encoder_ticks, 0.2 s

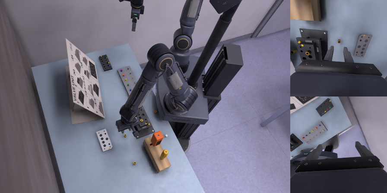R joints 5 -1 10 106 -20 77 10, 359 -265 321, 0 0 -100, 0 -100 0, 110. L joints -31 37 -67 124 30 33 64, 338 331 99, 0 0 -100, 89 46 0, 32. Torso joints 595. Base. Camera 360 826 1349, -8 -50 -86, -99 -6 12
2101,2041,2157,3252,1816,2928,2161,110,1697,2467,1286,3458,2394,2421,2781,32,595,0,0,2048

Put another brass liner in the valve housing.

2101,2041,2157,3251,1816,2928,2162,110,1692,2478,1302,3444,2400,2427,2789,32,595,-2,2,2059
